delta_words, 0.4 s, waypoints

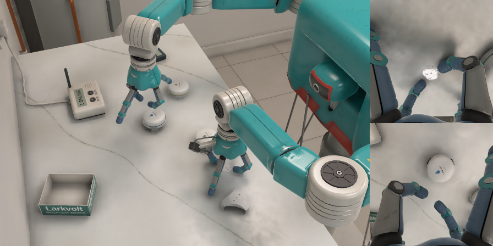R -104 708 803, -3 100 3, 79 5 -61, 19, tips 0 -16 111, 96 0 109, 0 16 111, -96 0 109. L 104 811 672, 1 100 0, -89 1 46, 30, tips 0 22 111, 96 0 109, 0 -21 111, -91 0 113. Camera 811, 0 70 72, 100 0 0

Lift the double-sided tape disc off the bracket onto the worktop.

R right 0t500500500i500500500m500499499r500500500 L down 3 open 1t500500500i500500500m500500500r495500496
